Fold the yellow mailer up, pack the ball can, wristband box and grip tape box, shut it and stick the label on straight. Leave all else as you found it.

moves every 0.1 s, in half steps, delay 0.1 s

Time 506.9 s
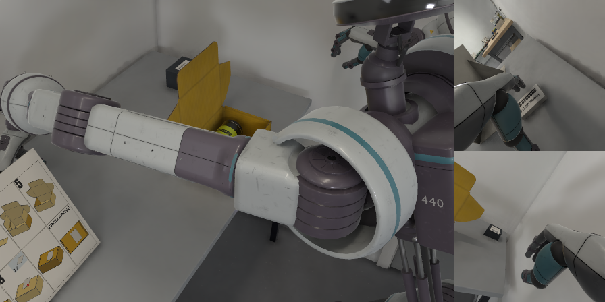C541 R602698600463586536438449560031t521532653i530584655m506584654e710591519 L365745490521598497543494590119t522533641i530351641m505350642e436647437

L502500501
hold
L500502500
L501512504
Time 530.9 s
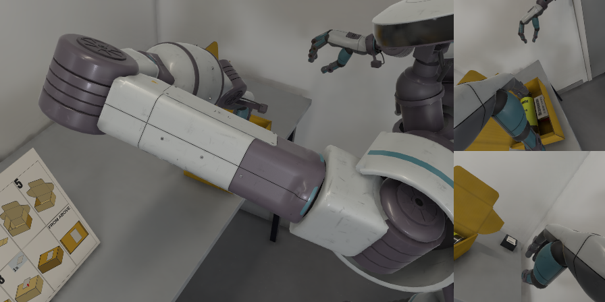C541 R580697590457586528427449546031t521532653i530584655m506584654e703590531 L513704504494600504470502404119t521515651i529369653m506369654e453597395

B474492543
B484495526
hold
hold
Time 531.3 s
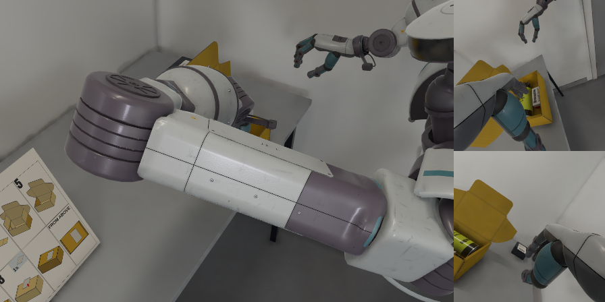C541 R570698583454586523423449537031t521532653i530584655m506584654e697590539 L513704490493600503481502402119t521515651i529369653m506369654e467597371

hold
hold
hold
hold
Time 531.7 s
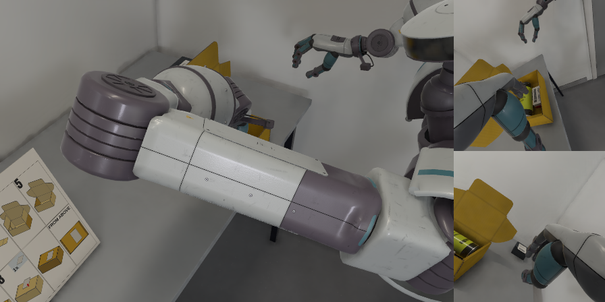C541 R569698583454586523423449538031t521532653i530584655m506584654e697590539 L512705491493600503481501402119t521515651i529369653m506369654e467597372

hold
Re514516497
Re523526496
Re524528494
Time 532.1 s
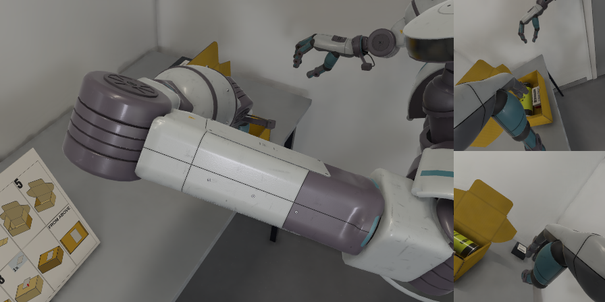C541 R569698583454586523423449537031t521532653i530584655m506584654e698592539 L512705491493600503481502402119t521515651i529369653m506369654e467597372

Re521526495
Re521528495
Re519526494
Re517526495
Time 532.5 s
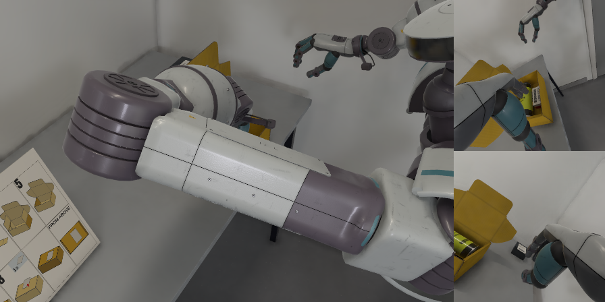C541 R569698583454586523423449537031t521532653i530584655m506584654e703597538 L512704491493600503481502402119t521515651i529369653m506369654e467597372

Re517524495
Re517524495
Re515524495
Re513522494
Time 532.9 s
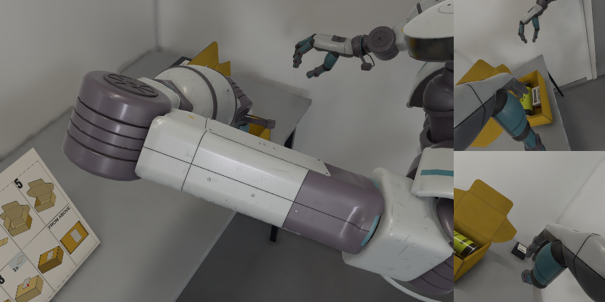C541 R569698583454586523423449537031t521532653i530584655m506584654e707603537 L512704491493600503481502402119t521515651i529369653m506369654e467597372

Re512520496
R496496501503492499500t500497500i500504500m500503500 L494494498500504500500t500496501i500504501m500504500
R488490504505480498500t500493500i500507500m500507500 L486484497500512500500t500492502i500507502m500508501
R483488506506472496500t500491500i500509500m500508500 L480480497500516500500t500490501i500509501m500510500
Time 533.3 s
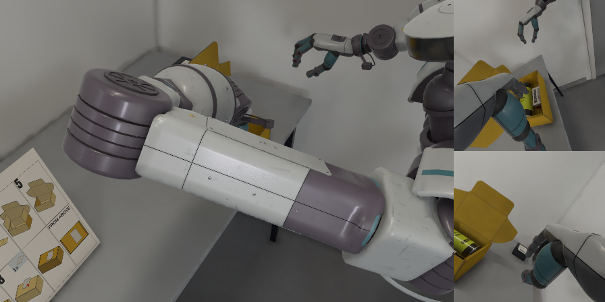C541 R568697583454586522421449533034t521531653i530585655m506586654e709608536 L511704490493600503479502402119t521513652i529372654m506371654e467596371

R482486508506472494500 L477476498501518503500t500491501i500509501m500511500
R481488506508472495500 L475478497501518503500t500491500i500510500m500511500
R477486504508470496500e504576508 L475478497502518501500t500490500i500510500m500511500
R475484504508468496500 L473478499500518500500t500489500i500510500m500511500
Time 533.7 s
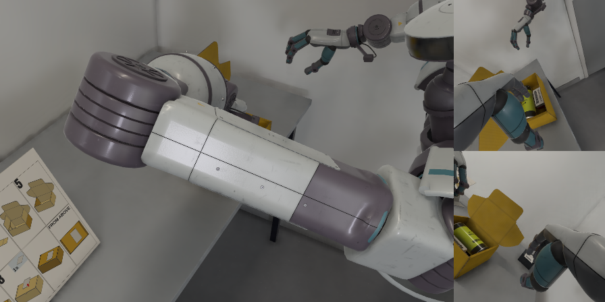C541 R565695584453586517414451513049t521523653i530593655m506593654e713621536 L506699490492600505466502406096t521501653i529384655m506385654e469589369

R473486503508468495500 L475478499500518500500t500489500i501510500m500511500
R473488505508468495500 L474478501502518501500t500489500i501511500m500511500
R473488503506468494500e471534528 L478480503502518501500t500489500i500511500m500511500e485542477
R473488503506468494500 L480482503500518500500t500490500i500511500m500510500
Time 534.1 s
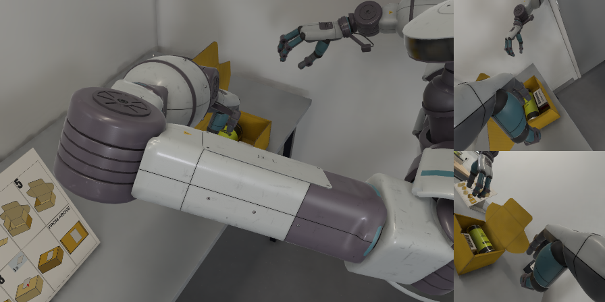C541 R559692585453587511412454489050t521523653i530593655m506593654e709632540 L501694490493599507453503412069t521487653i530398655m506398654e466597363

R473488503508470496500 L480484503499520502500t500491500i500505500m500505500
R471488502508470496500 L477484504501520503500t500498500i500505500m500504500
R471488502508468495500 L477488504502518501500t500498500
R471490502508468495500 L477490504502518501500
